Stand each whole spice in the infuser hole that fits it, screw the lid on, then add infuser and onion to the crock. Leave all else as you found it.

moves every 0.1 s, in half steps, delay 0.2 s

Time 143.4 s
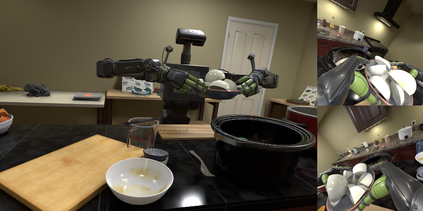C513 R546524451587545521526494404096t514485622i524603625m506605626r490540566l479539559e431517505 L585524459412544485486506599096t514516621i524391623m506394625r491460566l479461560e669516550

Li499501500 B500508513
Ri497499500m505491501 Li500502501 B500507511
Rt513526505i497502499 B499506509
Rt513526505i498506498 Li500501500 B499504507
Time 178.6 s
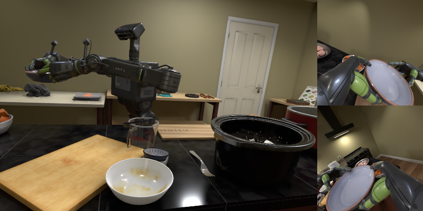C513 R358525489566544439434495425096t514487622i524608623m506606625r490540566l479539559e339520612 L387524461438544565575506566096t516513622i522406627m506394625r491460566l479461560e510519441

Li500497499
Li500496499
Li500496499
hold
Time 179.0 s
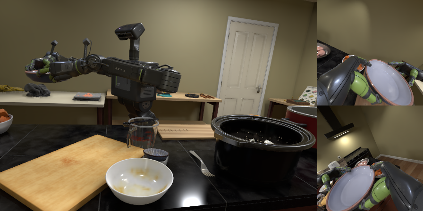C513 R358525489566544439434495425096t514487622i524608623m506606625r490540566l479539559e339520612 L387524461438544565575506566096t516513622i523405627m506393625r491460566l479461560e510519441

Rm503495500 Li500497499
R514496494 L497496508i500497499m503511501
R521502484499500499500m503495501 L501502496501504501500
R531508469499502499500 L510510479501506501500i500497499
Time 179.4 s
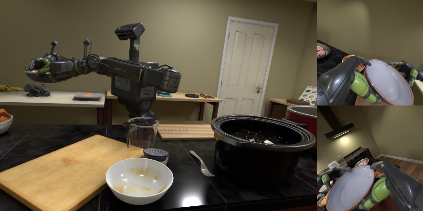C513 R358525489566544439434495425096t514487622i524608623m506606625r490540566l479539559e339520612 L387524461438544565575506566096t516513622i523402626m506393625r491460566l479461560e510519441

R541518450500506500500i499503498 L518520459500508500500
R549524436499508501500i499503498 L525526443499510501500i500499500m503512502
R558526428497508500500 L529530433500512503500
R560528425499508499500 L531532429501512501500i500501500
